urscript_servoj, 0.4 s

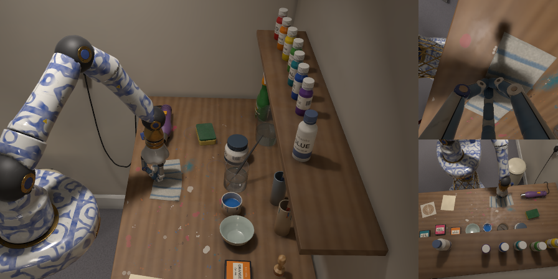R joints -69 54 -26 104 42 32 16, 358 341 777, -1 -1 -100, 100 0 -1, 0, tips 0 -5 148, 6 3 147, -8 6 148. Torso joints 558. Camera 485 -708 1865, 4 75 -66, 100 -1 4
servoj([-1.2091, 0.9464, -0.4585, 1.8165, 0.7377, 0.5656, 0.2714])
rq_move(255)
set_thumb([0.000, -0.005, 0.148])
set_index([0.006, 0.003, 0.147])
set_middle([-0.008, 0.006, 0.148])
set_torso([0.558])

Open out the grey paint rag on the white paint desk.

servoj([-1.2084, 0.9344, -0.4729, 1.8052, 0.7219, 0.5903, 0.2796])
rq_move(212)
set_thumb([0.000, 0.017, 0.134])
set_index([-0.019, -0.011, 0.128])
set_middle([0.019, -0.011, 0.127])
